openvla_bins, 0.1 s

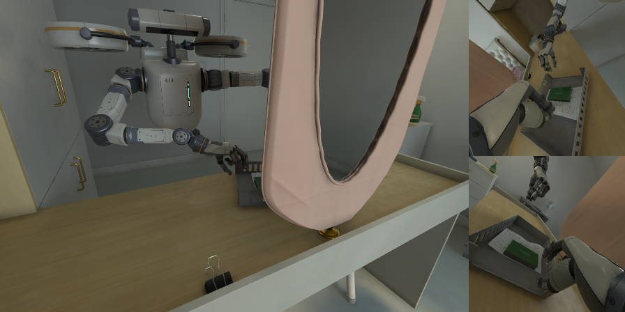R 8 45 805, 46 83 32, 89 -43 -17, 41, tips 15 18 125, 24 73 126, 6 75 126, -10 41 66, -21 39 60. L 247 -90 924, -13 96 26, 73 -9 68, 0, tips 14 -41 123, 24 -48 125, 6 -50 125, -10 -41 61, -22 -40 55. Camera 438, 2 -93 -36

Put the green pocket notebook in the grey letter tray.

121 132 120 127 139 121 99 128 131 127 128 126 128 128 128 128 128 128 127 128 128 128 128 128 128 128 128 128 0 128 128 128 128 128 128 128 128 128 128 128 128 128 128 128
